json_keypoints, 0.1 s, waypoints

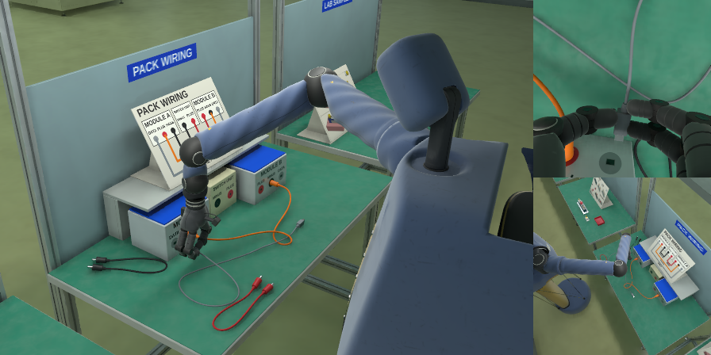R 790 -333 59, 6 -1 -100, 3 100 0, 10, tips 0 -16 158, 15 15 159, -15 17 160. Base. Camera -50 917 1124, 38 -80 -47, -90 -43 1
{"arm": {"points": [782.9, -332.2, 178.6, 789.6, -347.8, 58.9, 790.5, -318.2, 58.7], "thumb": [0.0, -16.4, 158.3], "index": [15.2, 14.7, 158.7], "middle": [-15.2, 16.8, 159.6]}, "base": [0.0, 0.0, 0.000]}

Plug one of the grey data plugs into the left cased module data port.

{"arm": {"points": [788.9, -335.1, 172.1, 797.1, -345.6, 52.4, 797.8, -325.6, 52.4], "thumb": [0.0, -1.7, 149.2], "index": [15.2, 5.0, 154.0], "middle": [-15.2, 4.2, 153.4]}, "base": [-0.2, 0.5, 0.001]}
